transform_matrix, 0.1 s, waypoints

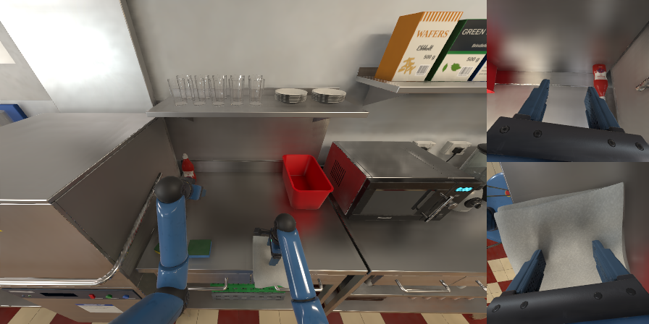R 479 -122 17, 0 12 -99, 100 -1 0, 75. L 591 200 288, 68 -2 -73, 14 99 9, 57. Camera 116 1 771, 82 1 -57, 1 -100 0
right matrix: 0.007 1.000 0.003 0.479 0.992 -0.007 0.124 -0.122 0.124 0.002 -0.992 0.017; gripper: 0.075
left matrix: -0.717 0.137 0.684 0.591 0.165 0.986 -0.025 0.200 -0.677 0.095 -0.730 0.288; gripper: 0.057

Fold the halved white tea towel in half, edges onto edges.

right matrix: 0.007 1.000 0.004 0.493 0.998 -0.007 0.055 -0.121 0.055 0.003 -0.998 0.014; gripper: 0.074
left matrix: -0.721 0.140 0.679 0.593 0.165 0.986 -0.027 0.201 -0.673 0.092 -0.734 0.286
